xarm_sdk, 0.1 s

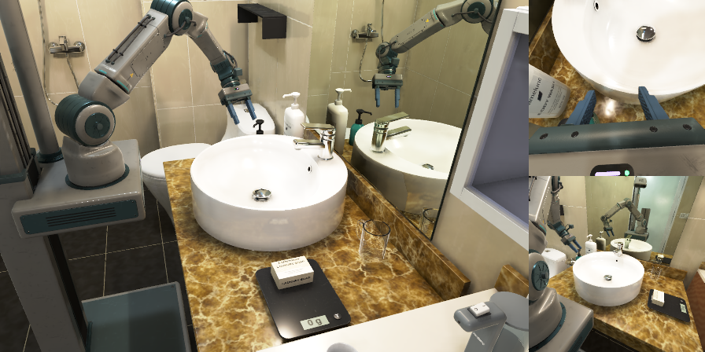R 549 264 196, 22 -61 -76, -94 -34 0, 64. Camera 210 -1033 730, 26 82 -50, 95 -30 1
arm.set_servo_cartesian([548.9, 264.4, 196.3, -179.7, -40.3, -70.3])
arm.set_gripper_position(496)

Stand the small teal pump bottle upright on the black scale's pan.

arm.set_servo_cartesian([557.6, 319.2, 196.6, -179.5, -43.5, -64.4])
